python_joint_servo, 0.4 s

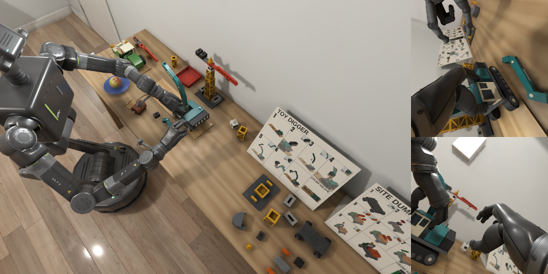R joints 41 31 -39 88 -59 13 105, 622 -67 180, 61 61 -50, 36 35 86, 54, tips 15 12 124, 24 82 126, 6 81 126, -10 40 66, -21 39 59. L joints 53 23 -49 99 24 -74 -8, 589 96 115, 41 33 -85, -66 76 -1, 48, tips 13 -13 124, 23 -76 125, 6 -77 125, -10 -43 56, -22 -42 51. Torso joints 255. Base. Camera 707 -659 1138, 2 49 -87, 100 -3 0
right.servo_j([0.708, 0.539, -0.684, 1.534, -1.022, 0.225, 1.839])
right.gripper.move(0.054)
right.move_thumb(0.015, 0.012, 0.124)
right.move_index(0.024, 0.082, 0.126)
right.move_middle(0.006, 0.081, 0.126)
right.move_ring(-0.010, 0.040, 0.066)
right.move_little(-0.021, 0.039, 0.059)
left.servo_j([0.929, 0.407, -0.859, 1.723, 0.422, -1.296, -0.132])
left.gripper.move(0.048)
left.move_thumb(0.013, -0.013, 0.124)
left.move_index(0.023, -0.076, 0.125)
left.move_middle(0.006, -0.077, 0.125)
left.move_ring(-0.010, -0.043, 0.056)
left.move_little(-0.022, -0.042, 0.051)
torso.move(0.255)
base.move(0.000, 0.000, 0.000)

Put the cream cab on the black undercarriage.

right.servo_j([0.709, 0.544, -0.687, 1.541, -1.023, 0.220, 1.843])
left.servo_j([0.945, 0.409, -0.851, 1.733, 0.446, -1.323, -0.138])
left.gripper.move(0.034)
left.move_thumb(0.018, -0.036, 0.120)
left.move_index(0.022, -0.066, 0.123)
left.move_middle(0.006, -0.065, 0.122)
left.move_little(-0.022, -0.042, 0.050)
